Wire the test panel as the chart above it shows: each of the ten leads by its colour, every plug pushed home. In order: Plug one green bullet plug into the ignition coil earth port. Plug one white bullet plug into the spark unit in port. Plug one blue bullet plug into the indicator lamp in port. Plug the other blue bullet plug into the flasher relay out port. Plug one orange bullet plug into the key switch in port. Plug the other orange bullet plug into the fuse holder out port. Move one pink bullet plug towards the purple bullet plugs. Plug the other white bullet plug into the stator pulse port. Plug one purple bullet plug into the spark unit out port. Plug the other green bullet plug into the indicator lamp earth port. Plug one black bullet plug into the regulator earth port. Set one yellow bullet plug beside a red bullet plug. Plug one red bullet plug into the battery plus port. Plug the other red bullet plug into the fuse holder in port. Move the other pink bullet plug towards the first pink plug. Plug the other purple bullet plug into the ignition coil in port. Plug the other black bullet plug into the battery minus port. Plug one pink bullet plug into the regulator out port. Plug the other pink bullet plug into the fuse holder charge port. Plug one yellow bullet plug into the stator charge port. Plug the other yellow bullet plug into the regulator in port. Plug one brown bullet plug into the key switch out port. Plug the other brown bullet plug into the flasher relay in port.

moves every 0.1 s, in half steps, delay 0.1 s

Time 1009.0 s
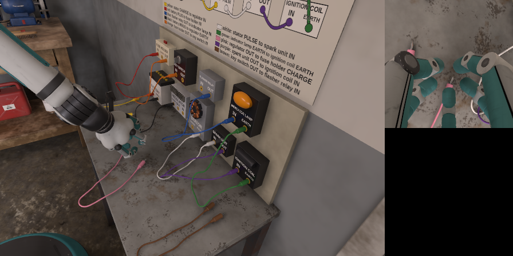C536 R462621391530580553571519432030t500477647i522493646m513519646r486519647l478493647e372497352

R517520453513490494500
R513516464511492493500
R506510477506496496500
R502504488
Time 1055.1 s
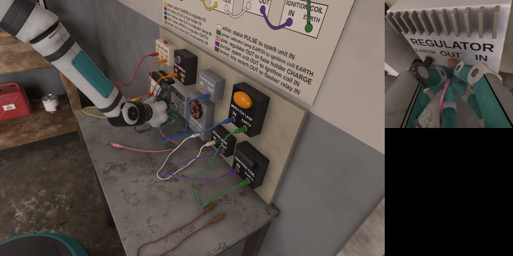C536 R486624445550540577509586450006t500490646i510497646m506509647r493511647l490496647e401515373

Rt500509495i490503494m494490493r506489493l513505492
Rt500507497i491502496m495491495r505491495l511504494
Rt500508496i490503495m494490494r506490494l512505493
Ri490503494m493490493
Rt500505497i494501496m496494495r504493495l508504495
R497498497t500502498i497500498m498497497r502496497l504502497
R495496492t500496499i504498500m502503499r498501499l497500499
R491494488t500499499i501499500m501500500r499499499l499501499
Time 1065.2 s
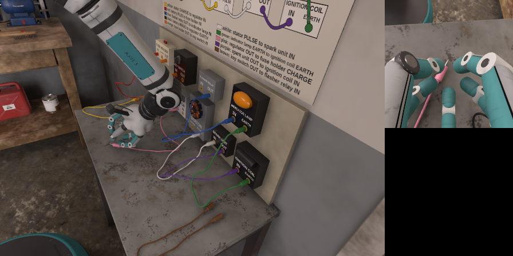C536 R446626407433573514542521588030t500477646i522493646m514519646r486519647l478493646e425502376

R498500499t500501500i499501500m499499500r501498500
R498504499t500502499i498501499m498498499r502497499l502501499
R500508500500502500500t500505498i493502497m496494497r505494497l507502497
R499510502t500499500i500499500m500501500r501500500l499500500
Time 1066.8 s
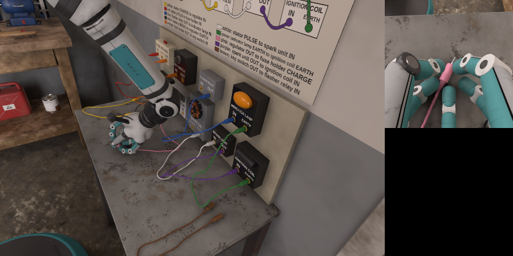C536 R446633407434573515543521588025t500479646i520494646m512517646r488516646l481493646e427508377

R496506499l499500501
R496508501
R496508501l497500502
R494508500r495503502l495501502
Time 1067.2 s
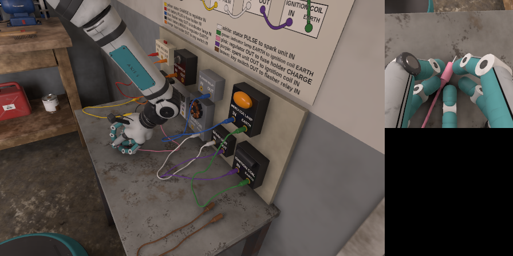C536 R446634407434574515543521588024t500479646i520494646m512517646r491515645l484493645e427508377

R494508500r494504503l494501503
Rl492502503
Rr492505504l491502504
Rr491505504l490502504
Rr490506505l489503505
Rt500503500i498500500m499498500r496501503l496503503
R494510500t500506500i494502500m498497500r499499502l500503502
Rt500505500i496501500m497496500r499498502l501503501
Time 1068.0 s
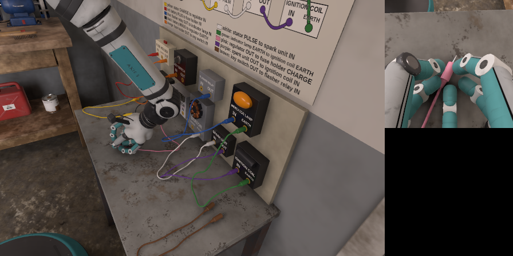C536 R446634407434574515543521588023t500479646i519494646m512516646r491515645l485493645e427508377

Rt500505500i496501500m497496500r499498502l501503502
Rt500505500i495501500m497496500r498498502l500503502
Rm497496500r499498502l500503502
Rt500503498i496501498m497496498r498498500l500503500
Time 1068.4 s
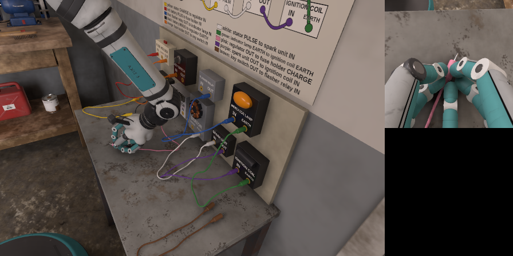C536 R446635407434574515543521588012t500485647i514495647m509512647r495511645l490494645e427509377

Rt500508496i492503496m493492495r502493497l506505497
Rt500511494i488504493m491489492r504489494l510506494
Ri490504494
hold
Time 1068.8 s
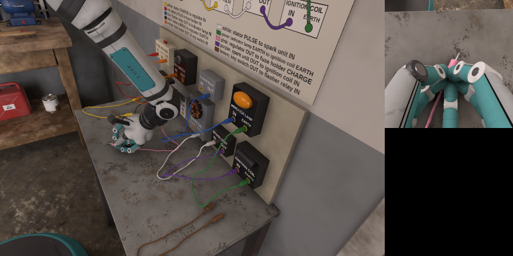C536 R446635407434574515543521588007t500488646i509497645m508509646r496510645l492495645e427509377

Rt500506497i496502498m494494496r501494497l505504497
Rt500508496i493503496m493492494r503491495l508505495
R496498499t500509495i492503495m492491493l509505494
Rr504490495
R496496499l509505494
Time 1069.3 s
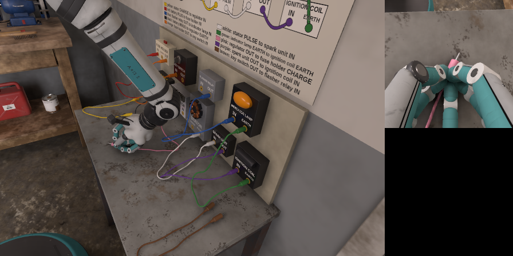C536 R446635407434573515543521588007t500488646i508497645m508509646r496510645l492495645e427509377

R498492499r504490494
R498490499
R498490499
R498490499
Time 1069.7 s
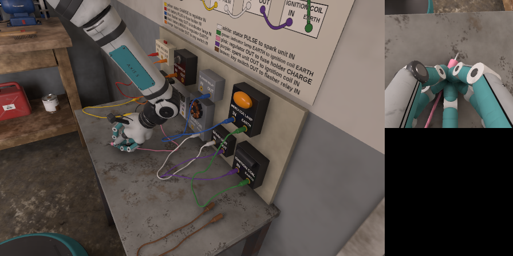C536 R445634407434573515543521588007t500488646i508497644m508509646r496509645l491495645e427508377

R497488501
R499488502
R499490502
R500492500
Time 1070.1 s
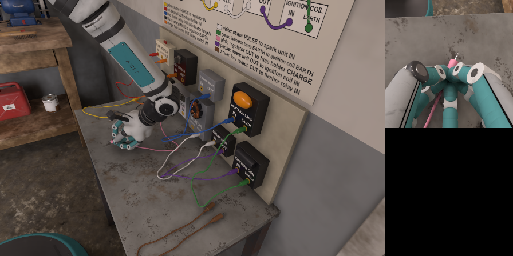C536 R445632408434573515543521588007t500488646i508497644m508509646r496509645l491495645e426506377

hold
R498498499
hold
hold
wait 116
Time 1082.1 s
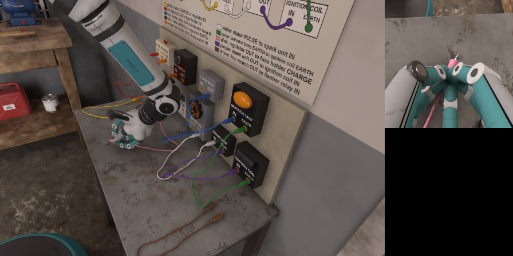C536 R445631408434573515543521588007t500488646i508497644m508509646r496509645l491495645e426506377

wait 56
R496486499501504503500
R494472500501508504500
R493456502501514504500
R492450504502520505500
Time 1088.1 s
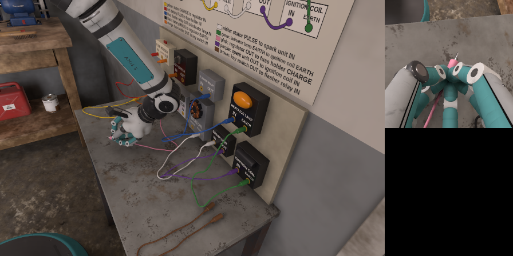C536 R445627408433572518546522586007t500488646i508497644m508509646r496509645l491495645e426504376

R494458506502526505500
R493470512502530505500
R494474517503532503500
R494476517501532503500
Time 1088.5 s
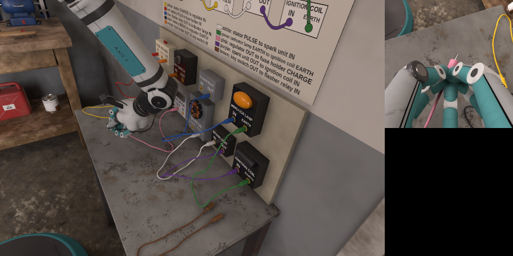C536 R444619411436569533562522575007t500488646i508497644m508509646r496509645l491495645e424496372

R492476516501532503500
R492474516503532503500
R492474516503532503500
R492476516501534503500
